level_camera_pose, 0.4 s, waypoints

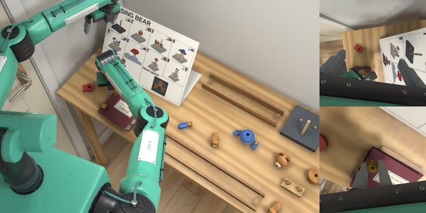R -253 1472 966, 0 100 0, 100 0 8, 22. L -288 1234 1118, -33 94 7, 77 23 60, 110. Base. Camera 1522, -4 86 52, 100 4 0
R437868491500600500600500508022 L428809529467594507577523560110 B500500500

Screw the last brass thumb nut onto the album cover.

R437871492500600500600500508000 L428808529467594507577523560110
